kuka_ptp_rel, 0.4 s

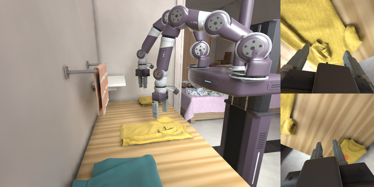R joints 23 9 56 81 1 34 -63, 395 -330 979, -1 1 -100, 63 -77 -1, 30. L joints -41 53 8 106 1 13 -6, 342 -61 880, -1 0 -100, -72 -69 1, 94. Torso joints 792. Base. Camera 567 709 1212, -14 -95 -26, -99 15 -3

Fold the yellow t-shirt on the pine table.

L: PTP_REL {A1 -1.87, A2 -2.31, A3 -1.09, A4 0.41, A5 -0.70, A6 3.34, A7 6.15}
L: GRIP(94.0)
